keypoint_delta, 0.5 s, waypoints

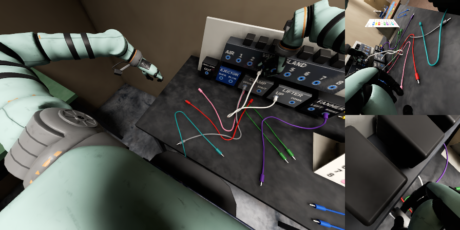R 360 367 409, -45 82 36, 69 58 -44, 2, tips 15 29 90, 15 48 92, 5 38 53. L -97 393 411, 13 97 22, -94 5 34, 11, tips 14 -23 91, 14 -56 91, 6 -36 62. Base. Head 30 56. Camera 536, -4 87 49, 100 5 0

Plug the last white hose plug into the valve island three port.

R502500504504502499498497503t502515492i503483488m500500500 L499500500497500501505500499t499500500i500500500m500500500 B500501500
